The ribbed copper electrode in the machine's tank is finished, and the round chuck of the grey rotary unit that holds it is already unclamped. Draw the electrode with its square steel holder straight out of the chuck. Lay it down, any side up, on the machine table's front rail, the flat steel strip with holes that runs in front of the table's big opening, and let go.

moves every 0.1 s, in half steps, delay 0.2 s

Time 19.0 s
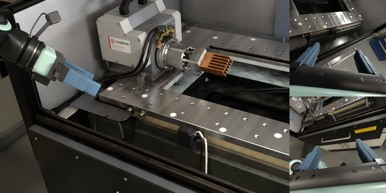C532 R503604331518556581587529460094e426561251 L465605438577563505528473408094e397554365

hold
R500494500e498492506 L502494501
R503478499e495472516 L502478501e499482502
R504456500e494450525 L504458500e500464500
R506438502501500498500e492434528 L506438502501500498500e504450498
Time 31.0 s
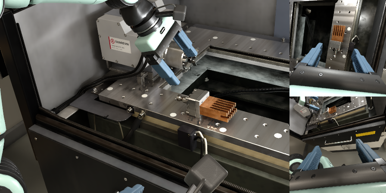C532 R503589331518556581587529461094e423544259 L515609455551586506447537424080e427542406

hold
hold
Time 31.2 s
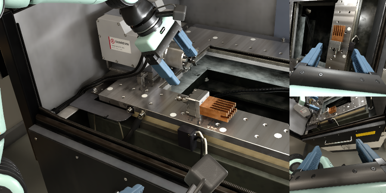C532 R503589331518556581587529461094e423544259 L515609455551586506447537424080e427542406

hold
hold
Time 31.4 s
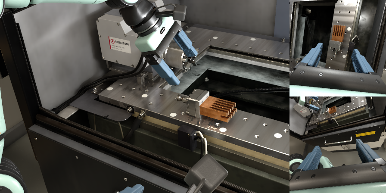C532 R503589331518556581587529461094e423544259 L515609455551586506447537424080e427542406

done
